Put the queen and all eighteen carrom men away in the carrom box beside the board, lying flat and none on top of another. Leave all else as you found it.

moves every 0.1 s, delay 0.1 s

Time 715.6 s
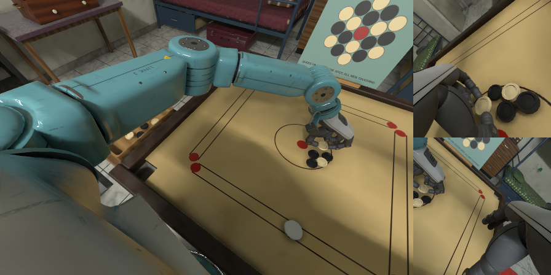C554 R601568263500600500567500574096t515488623i521606624m504606625e615553187 L587605319500600500402500521015t517475606i518433608m506456568e493546330

L482477507m500499498
L470479511
L459484514e460487521
L452489516
L448493516499498501500
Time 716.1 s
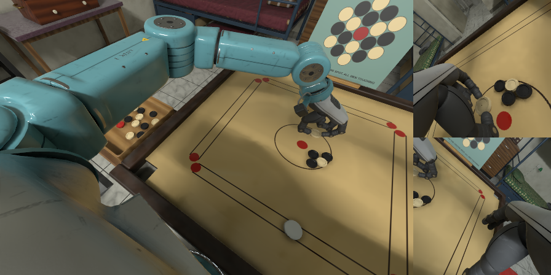C554 R601568263500600500567500574096t515488623i521606624m504606625e615553187 L573595324501600501402501520015t517474606i518433608m506455565e476539339

L447495516499495501500
L447498516500493501500
L446499516500491500500e445494504
L446499515499490500500
L446499514499488501500
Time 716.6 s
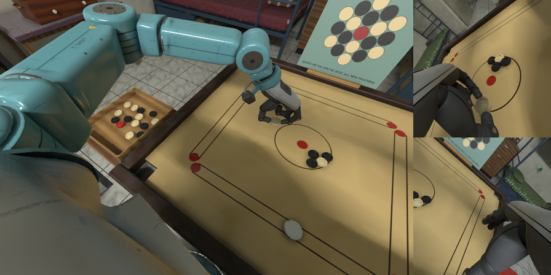C554 R601568263500600500567500574096t515488623i521606624m504606625e615553187 L545593333501600500400501509015t517474606i518433608m506455565e446537343

L446500514500486501500
L446501514500485501500
L447501513499485501500
L447501512499484501500
L447500512500483501500
